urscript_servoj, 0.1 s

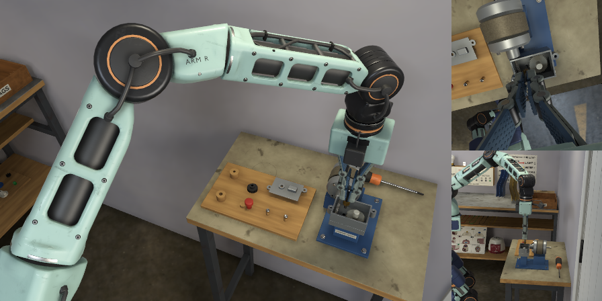R joints 19 50 -52 78 39 70 -56, 413 -441 146, 0 -2 -100, -30 -95 2, 4. Torso joints 330. Base. Camera -95 -310 773, 69 15 -71, 14 -99 -8
servoj([0.3232, 0.8652, -0.9109, 1.3593, 0.6816, 1.2270, -0.9691])
rq_move(247)
set_torso([0.330])
set_base([0.000, 0.000, 0.0000])

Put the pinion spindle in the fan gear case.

servoj([0.3246, 0.8702, -0.9060, 1.3649, 0.6848, 1.2172, -0.9715])
rq_move(254)
